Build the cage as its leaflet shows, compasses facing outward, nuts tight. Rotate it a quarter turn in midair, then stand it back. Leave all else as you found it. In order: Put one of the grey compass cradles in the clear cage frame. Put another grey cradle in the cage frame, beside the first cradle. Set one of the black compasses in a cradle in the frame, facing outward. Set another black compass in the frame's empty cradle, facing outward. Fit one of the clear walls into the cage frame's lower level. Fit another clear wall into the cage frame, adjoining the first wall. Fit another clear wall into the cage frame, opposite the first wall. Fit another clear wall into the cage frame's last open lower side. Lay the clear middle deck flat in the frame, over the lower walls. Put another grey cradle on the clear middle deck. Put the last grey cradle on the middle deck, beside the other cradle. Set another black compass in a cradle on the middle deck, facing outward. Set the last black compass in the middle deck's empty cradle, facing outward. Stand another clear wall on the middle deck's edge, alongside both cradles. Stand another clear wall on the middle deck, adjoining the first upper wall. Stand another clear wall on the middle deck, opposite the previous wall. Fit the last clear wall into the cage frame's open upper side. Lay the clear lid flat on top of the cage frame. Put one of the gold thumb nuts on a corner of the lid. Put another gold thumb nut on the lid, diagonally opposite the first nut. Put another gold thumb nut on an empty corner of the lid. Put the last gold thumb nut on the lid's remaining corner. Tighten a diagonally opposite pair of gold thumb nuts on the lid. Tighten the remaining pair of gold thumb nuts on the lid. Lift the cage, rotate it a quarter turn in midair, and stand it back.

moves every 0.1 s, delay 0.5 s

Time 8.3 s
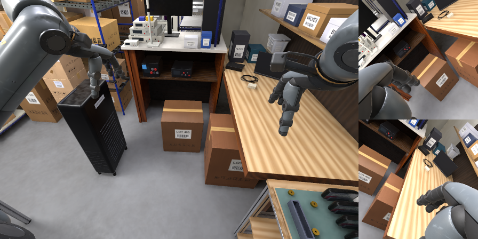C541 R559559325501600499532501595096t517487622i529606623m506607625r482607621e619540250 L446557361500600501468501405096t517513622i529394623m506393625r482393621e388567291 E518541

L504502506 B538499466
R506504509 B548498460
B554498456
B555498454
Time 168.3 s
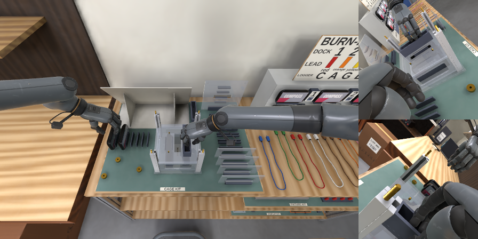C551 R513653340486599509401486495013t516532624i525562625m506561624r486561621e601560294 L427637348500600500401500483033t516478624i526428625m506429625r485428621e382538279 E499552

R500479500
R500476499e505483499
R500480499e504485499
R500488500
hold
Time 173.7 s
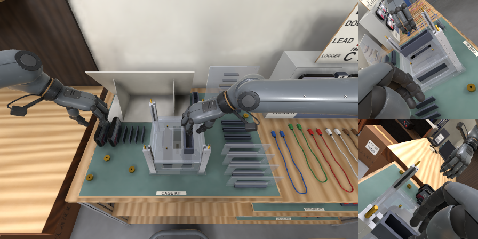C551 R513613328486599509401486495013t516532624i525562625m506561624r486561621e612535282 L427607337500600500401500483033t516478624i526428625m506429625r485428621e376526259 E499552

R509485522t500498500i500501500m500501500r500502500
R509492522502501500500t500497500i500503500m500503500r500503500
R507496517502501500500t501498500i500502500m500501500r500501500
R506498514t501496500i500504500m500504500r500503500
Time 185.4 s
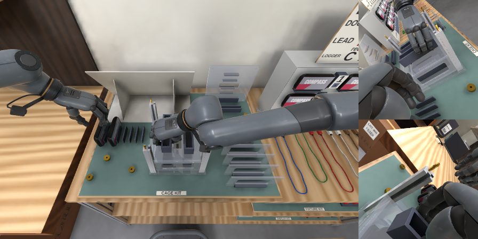C551 R488624325493597522400494496029t517521624i525566625m506566625r486566621e598550298 L427607337500600500401500483033t516478624i526428625m506429625r485428621e376526259 E499552

hold
hold
hold
Rt500510498i500494498m500498499r500498499
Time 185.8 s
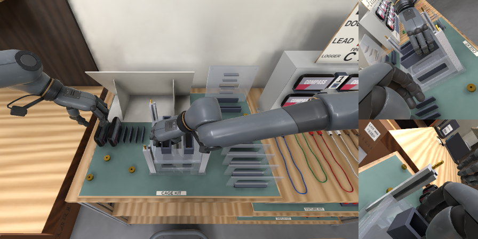C551 R488627325493598521400493495029t517521624i525566625m506566625r486566621e597550299 L427607337500600500401500483033t516478624i526428625m506429625r485428621e376526259 E499552

Rt500501500i500500501m500499500r500499500
Rt500499500i500501500m500501500r500501500
Rt500499500i500501500m500502500r500502500
Rt500498500i500502500m500502500r500503500
Rt500497500i500502500m500503500r500503500
Rt500493500i501511499m500509500r499510500
Ri501511499m500511500r499511500
Rt500497500
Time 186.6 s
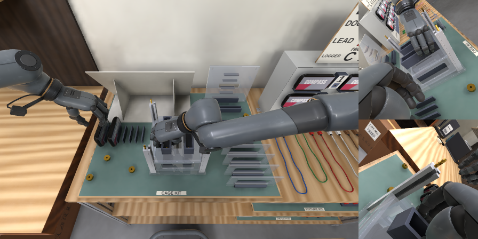C551 R488627325493597521400493495032t517519624i525568625m506568625r486568621e597551299 L427607337500600500401500483033t516478624i526428625m506429625r485428621e376526259 E499552

hold
hold
Rt500501500
Ri500499500
hold
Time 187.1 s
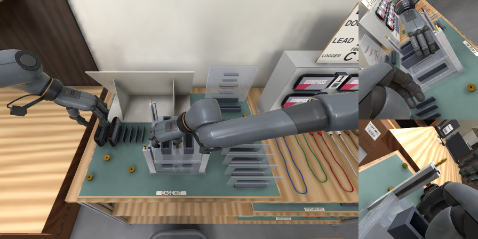C551 R488627325493597521400493495047t517513624i526578625m506577625r485577621e597551299 L427607337500600500401500483033t516478624i526428625m506429625r485428621e376526259 E499552

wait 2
R500494499 L500504503500501500500
R500484499 L500511509500504500500
R501472501 L500521516500507500500
R502461502 L500529524501509500500
R511459505499503500500 L500533527501510500500
R526464510498506500500 L500533526500510500500
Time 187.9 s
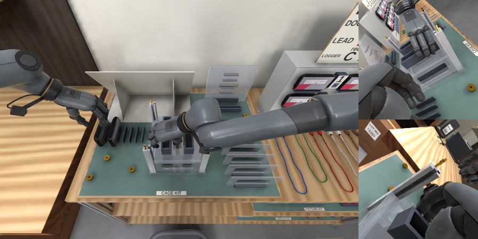C551 R488627325493597521400493495050t517514624i527580624m506581625r484580621e597551299 L427607337500600500401500483033t516478624i526428625m506429625r485428621e376526259 E499552

R538474514498508500500 L501528522501509501500e515519531
R545485516497510500500 L502520516501507501500e513514523
R548492517497511500500 L501511510501504500500e508509513
R549495518497511500500 L500505504e503504505
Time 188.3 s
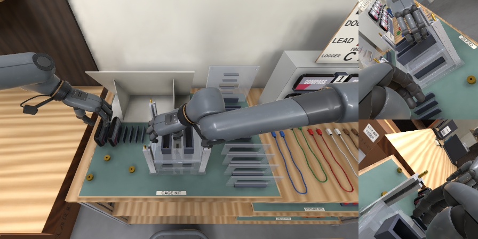C551 R489616326492597521400493495050t517514624i527580624m506581625r484580621e598542298 L427615344500600501400501493033t516478624i526428625m506429625r485428621e379530270 E499552

R549496518497511500500 Le501499501
R548496518497511500500
R550496517496512499500
R551496514496513499500
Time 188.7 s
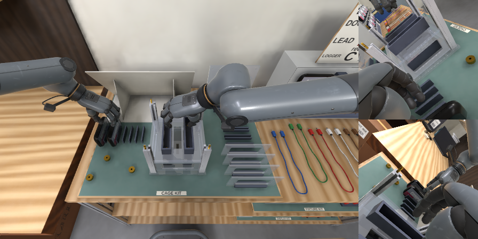C551 R504604331494598519401493507050t517514624i527580624m506581625r484580621e608531287 L427628353500600500400500506033t516478624i526428625m506429625r485428621e385538283 E499552

R551496510496514500500e509493473
R551495506496516500500e508492471
R549493500495518500500
R548493492494521500500
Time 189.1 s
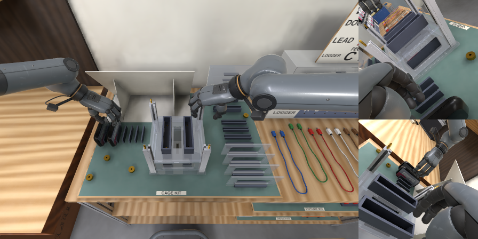C551 R525602338496599516403492524050t517514624i527580624m506581625r484580621e616528274 L427629355501600501400501507033t516478624i526428625m506429625r485428621e386539285 E499552

R543494486494521500500
R536495484495518500500
R529495486496515500500
R520496490497511500500
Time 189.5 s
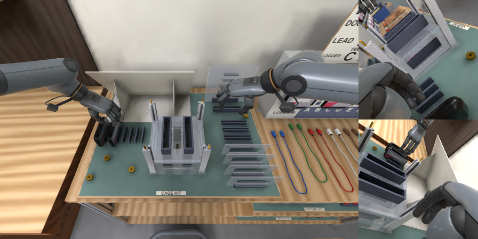C551 R547600342499599510411494545050t517514624i527580624m506581625r484580621e620525261 L427629354501600501400501507033t516478624i526428625m506429625r485428621e386539285 E499552

R512498494498507500500
hold
hold
hold
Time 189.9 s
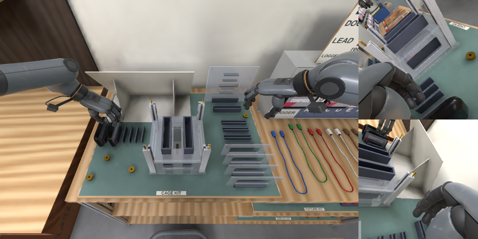C551 R566598337500600502428498570050t517514624i527580624m506581625r484580621e622523245 L427629354501600501400501507033t516478624i526428625m506429625r485428621e386539285 E499552

hold
L500508499
L500517499500501501500
L500522499
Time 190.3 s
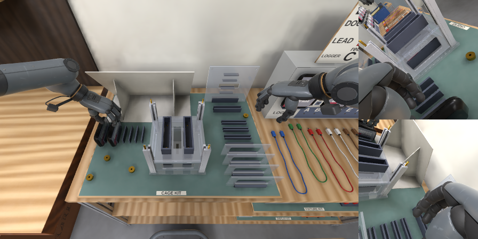C551 R572597334499600500437500577050t517514624i527580624m506581625r484580621e622523238 L427629354501600501400501507033t516478624i526428625m506429625r485428621e386539285 E499552

L500522500
L500521500
L501517500
L500509500
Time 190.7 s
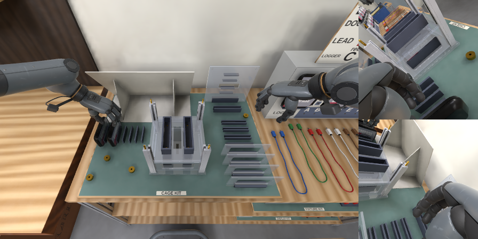C551 R571597334500600499437500577050t517514624i527580624m506581625r484580621e622523238 L427630354501600501400501507033t516478624i526428625m506429625r485428621e386539285 E499552

L500502500
hold
Lt500496500i500503500m500503500r500504500
Lt500494500i500505500m500506500r501506500
